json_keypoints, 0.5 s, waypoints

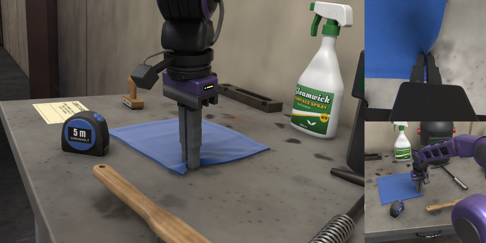R 529 283 15, 14 3 -99, 16 -99 -1, 4. Camera 232 -172 249, 49 81 -30, 86 -50 8
{"arm": {"points": [512.8, 279.5, 134.2, 527.6, 295.2, 15.5, 531.3, 271.7, 15.3]}}

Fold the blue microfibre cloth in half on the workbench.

{"arm": {"points": [513.9, 283.1, 130.4, 527.2, 296.1, 11.5, 530.2, 276.3, 11.3]}}
